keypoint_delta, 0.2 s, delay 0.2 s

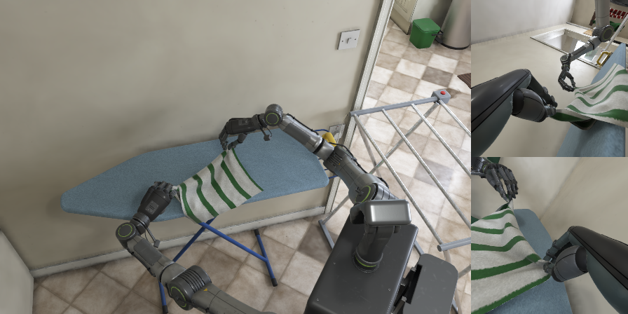R -17 1330 1286, -35 94 -1, -94 -35 1, 0, tips 18 51 146, 25 67 148, 5 65 148, -15 61 144, -33 64 129. L -233 1321 1034, 22 46 86, -56 79 -27, 0, tips 17 -49 148, 27 -61 150, 4 -58 150, -15 -57 145, -32 -60 130. Camera 2313, 1 74 68, 100 -1 0

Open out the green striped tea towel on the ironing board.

R472544545506501520498498523t501510497i500493498m500498499r500500500l500500500 L506501539482513494479513499t503482494i498512496m501506497r500500500l500499500
